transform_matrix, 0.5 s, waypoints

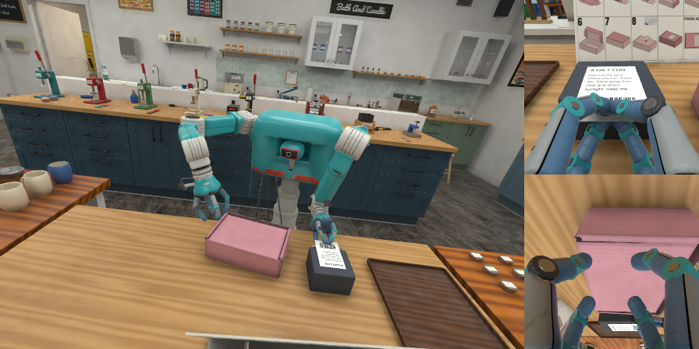R 602 -173 947, 7 34 -94, -69 69 20, 54, tips 0 -34 123, 33 0 123, 0 33 123, -33 0 123. L 524 195 877, 97 19 -12, 22 -68 70, 0, tips 0 6 119, 7 0 120, 0 -6 119, -6 0 119. Base. Camera 1190 99 1387, -89 -20 -41, -26 96 9
right matrix: -0.716 -0.694 0.074 0.602 -0.635 0.692 0.343 -0.173 -0.289 0.199 -0.937 0.947; gripper: 0.054; thumb: 0.000 -0.034 0.123; index: 0.033 0.000 0.123; middle: 0.000 0.033 0.123; ring: -0.033 0.000 0.123
left matrix: -0.053 0.219 0.974 0.524 0.707 -0.680 0.191 0.195 0.705 0.699 -0.119 0.877; gripper: 0.000; thumb: 0.000 0.006 0.119; index: 0.007 0.000 0.120; middle: 0.000 -0.006 0.119; ring: -0.006 0.000 0.119
base: 0.000 0.000 0.000

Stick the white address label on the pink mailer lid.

right matrix: -0.716 -0.694 0.074 0.602 -0.635 0.692 0.343 -0.174 -0.289 0.199 -0.937 0.947; gripper: 0.053; index: 0.034 0.000 0.123; ring: -0.034 0.000 0.123
left matrix: -0.025 0.248 0.968 0.523 0.713 -0.674 0.191 0.193 0.701 0.695 -0.160 0.882; thumb: 0.000 -0.005 0.112; index: -0.017 0.000 0.101; middle: 0.000 0.015 0.104; ring: 0.015 0.000 0.103
